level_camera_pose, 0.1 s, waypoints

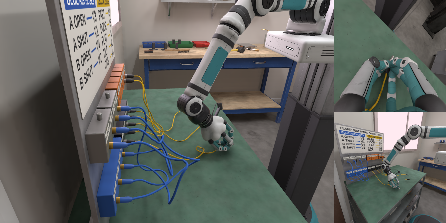R 240 490 706, 64 74 18, 3 21 -98, 5, tips 0 -9 143, 9 -3 143, 5 7 143, -4 14 146, -11 -9 145. Base. Camera 520, 0 45 90, 100 -1 0
R560623427564574518503521402005t500500500i500500500m500500500r500500500l500500500 B500500500

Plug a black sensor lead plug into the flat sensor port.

R560615427564575517502521402000t500512492i483506488m490486488r510478484l519512486
